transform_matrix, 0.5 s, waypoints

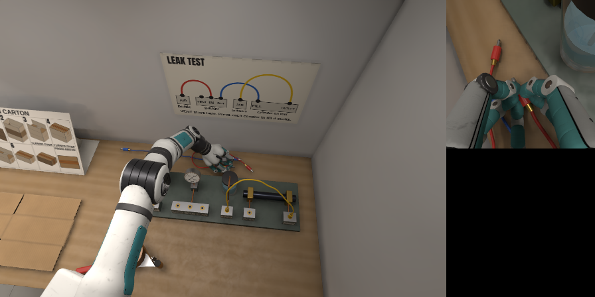R 752 -19 42, 14 -61 -78, -23 74 -63, 15, tips 0 -13 143, 10 -3 142, 14 10 145, -13 9 144, -10 -4 142. Base. Camera 235 -199 1069, 49 19 -85, 37 -93 0
matrix: -0.963 -0.232 0.139 0.752 -0.268 0.744 -0.612 -0.019 0.039 -0.626 -0.779 0.042; gripper: 0.015; thumb: 0.000 -0.013 0.143; index: 0.010 -0.003 0.142; middle: 0.014 0.010 0.145; ring: -0.013 0.009 0.144; little: -0.010 -0.004 0.142
base: 0.000 0.000 0.000

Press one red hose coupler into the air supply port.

matrix: -0.963 -0.232 0.137 0.753 -0.267 0.744 -0.612 -0.018 0.040 -0.626 -0.779 0.057; gripper: 0.000; thumb: 0.000 -0.011 0.143; index: 0.008 -0.003 0.141; middle: 0.005 0.006 0.140; ring: -0.004 0.006 0.140; little: -0.007 -0.002 0.140
